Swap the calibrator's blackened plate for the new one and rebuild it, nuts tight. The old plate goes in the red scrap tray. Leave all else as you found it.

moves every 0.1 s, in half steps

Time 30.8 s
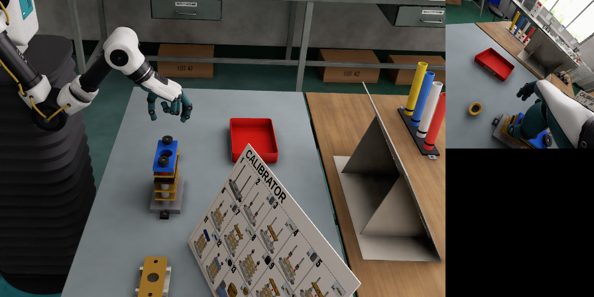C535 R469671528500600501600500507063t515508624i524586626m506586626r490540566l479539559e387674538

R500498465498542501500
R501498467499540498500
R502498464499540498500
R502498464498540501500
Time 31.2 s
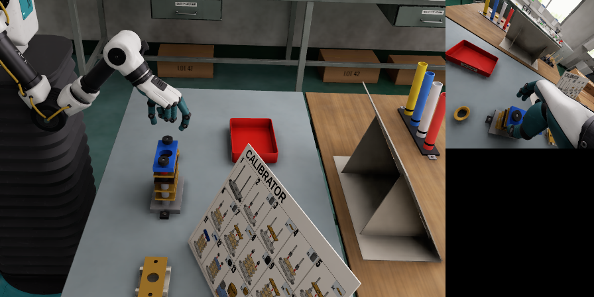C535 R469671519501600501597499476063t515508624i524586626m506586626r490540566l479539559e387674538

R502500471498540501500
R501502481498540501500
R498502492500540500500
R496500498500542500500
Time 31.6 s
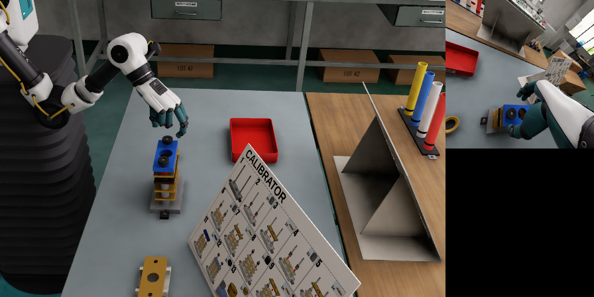C535 R469672516500600501587500450063t515508624i524586626m506586626r490540566l479539559e388673540

R498500501499540498500
R500500500497540499500
R500500500498540501500
R498500501500540500500
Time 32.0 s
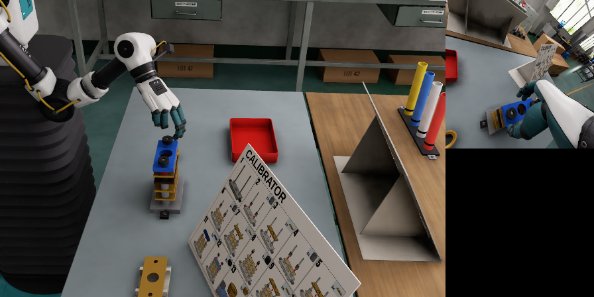C535 R469672515501600500570500429063t515508624i524586626m506586626r490540566l479539559e390671546

R498502501500542500500
R498502501500542500500
R499502503498540501500
R499502503498540501500
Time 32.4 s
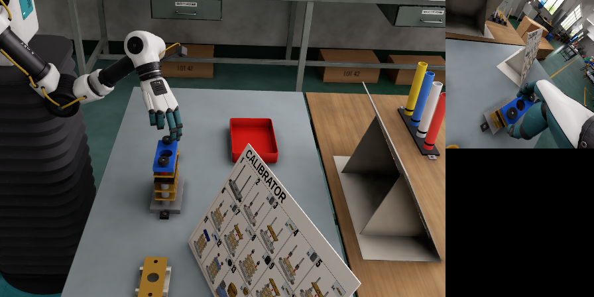C535 R470673515500600500547500412063t515508624i524586626m506586626r490540566l479539559e392669550

R498502504500540500500
R497502502500540500500
R497502502500540500500
R498500501500540500500
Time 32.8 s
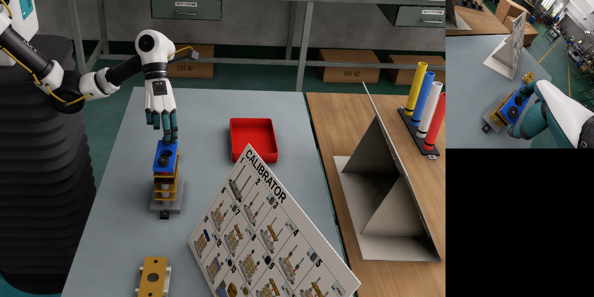C535 R469674515501600500522500402063t515508624i524586626m506586626r490540566l479539559e395667551

R498500501500536500500
R498500501500530500500
R497500502500524500500
R497498502500516500500
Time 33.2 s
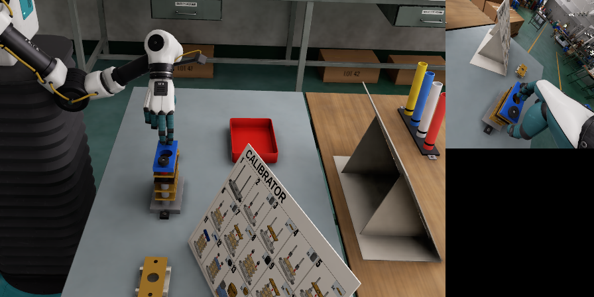C535 R469675515500600500502500400063t515508624i524586626m506586626r490540566l479539559e399665551

hold
hold
hold
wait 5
R497502502t500505500i500491500m500495500
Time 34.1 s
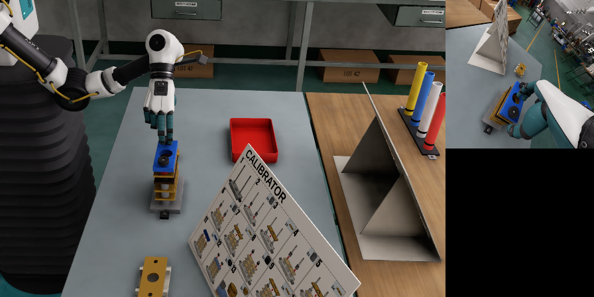C535 R469675515500600500501500400062t515508624i524585626m506586626r490540566l479539559e399665550

R494508501
R494516501i500496500m500495500
R496518500t500504500i500497500m500494500
R496518500t500504500
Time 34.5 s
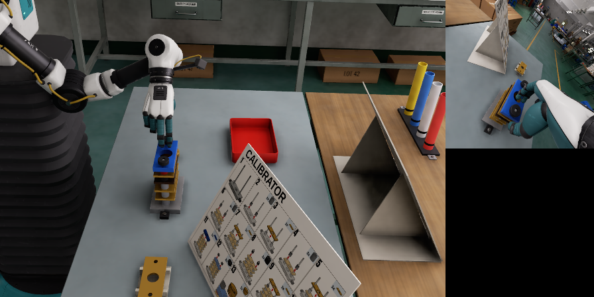C535 R469679515500600500501500400049t515514624i524577626m506578626r490540566l479539559e398666550

R498512501t500504500
R498506501t500502500i500498500m500498500
Rt500507499i499496499m500496499r500500498l500500499
Rt499501500i500500499m500500499r499500500l500500501
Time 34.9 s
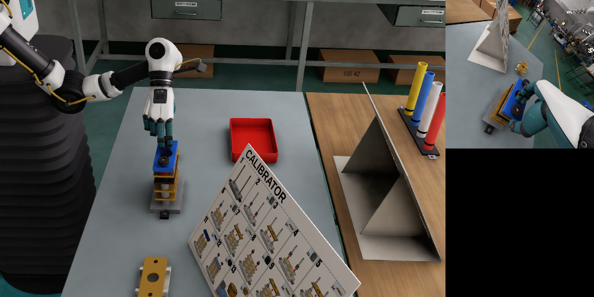C535 R469680515500600500501500400042t516517624i524575626m506575626r490540566l479539559e397667550

Rm500501500
Rr500500501l500500501
Rt500505500i500496500m500496500
Ri500496501
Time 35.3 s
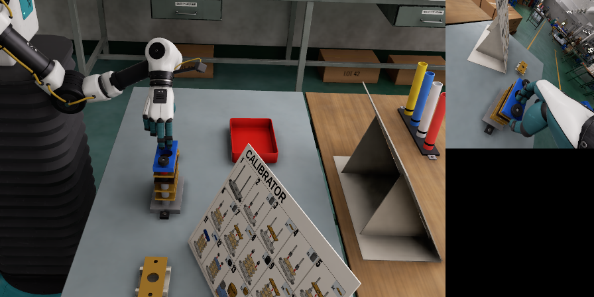C535 R469680515500600500501500400039t515520624i524573625m506574625r490540566l479539560e397667550

Rm500495500
Rt500504500i500496500m500495500
Rt500504500i500494500m500495500
Rt500504500i500494500m500495500
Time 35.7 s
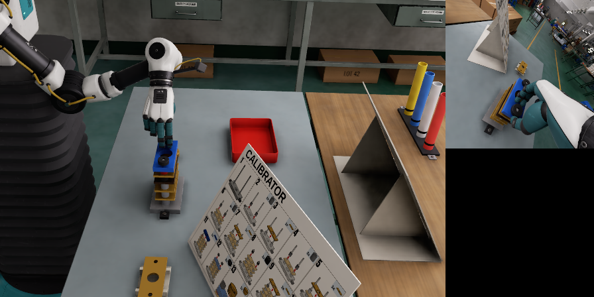C535 R469680515500600500501500400029t515524624i524569625m506568625r490540566l479539560e397667550

Rt500504500i500495500m500495500
Rt500499500i500494500m500495500
Rt500499500i500494500m500495500
Rt500503500i500499500m501500500
